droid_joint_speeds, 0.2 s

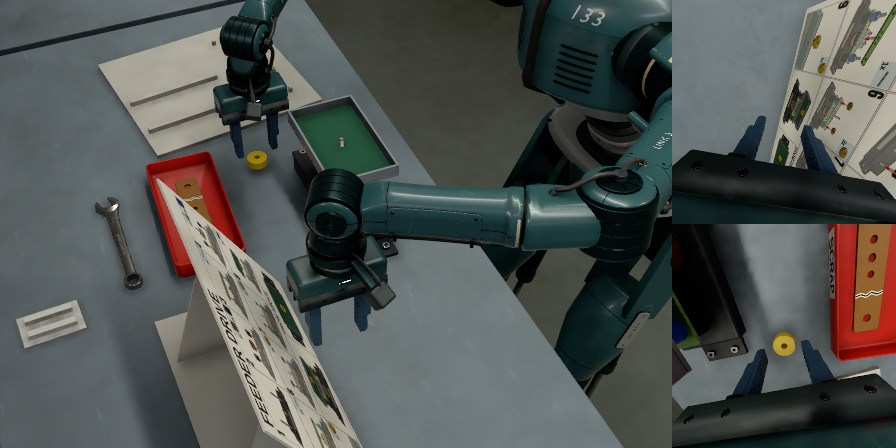R joints 87 52 -100 94 -92 79 -43, 483 -279 48, -1 0 -100, 100 -8 -1, 48. L joints 98 32 -98 67 -82 89 -60, 578 222 158, 0 -1 -100, 100 -8 0, 50. Torso joints 406. Base. Camera 933 973 1128, -31 -65 -69, -90 44 -2

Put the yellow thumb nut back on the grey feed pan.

[-0.08, -0.02, -0.02, -0.04, -0.05, -0.08, -0.01, 0.57, 0.00, -0.01, 0.00, -0.01, 0.00, 0.00, 0.00, 0.55, 0.000, 0.000, 0.000, 0.00]
